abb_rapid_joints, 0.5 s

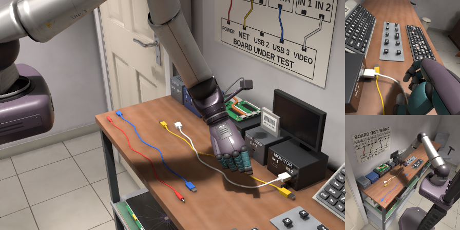R joints 29 67 21 91 85 -56 -2, 552 -248 57, 35 -16 -92, -38 -92 2, 15, tips 17 26 106, 17 69 108, 6 43 74, -10 41 64, -21 39 57. Torso joints 852. Base. Camera 45 -872 637, 39 79 -47, 88 -47 -5
MoveAbsJ [28.9,67.0,21.0,91.1,85.0,-56.5,-1.5], vmax, fine, tool0;
g_MoveTo 15.2;
Set_thumb [17.0,25.7,106.3];
Set_index [17.1,68.5,107.9];
Set_middle [6.2,43.4,73.9];
Set_ring [-10.2,40.7,63.6];
Set_little [-21.4,39.4,57.2];
Set_torso [852.3];
Set_base [0.0,0.0,0.0];

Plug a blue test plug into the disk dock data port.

MoveAbsJ [26.2,69.1,25.2,88.4,103.1,-69.8,9.3], vmax, fine, tool0;
g_MoveTo 15.1;
Set_thumb [16.9,25.1,106.2];
Set_index [16.6,68.4,108.1];
Set_middle [6.2,43.7,73.3];
Set_ring [-10.2,40.6,65.2];
Set_little [-21.5,39.4,59.0];
Set_base [0.2,0.0,0.0];
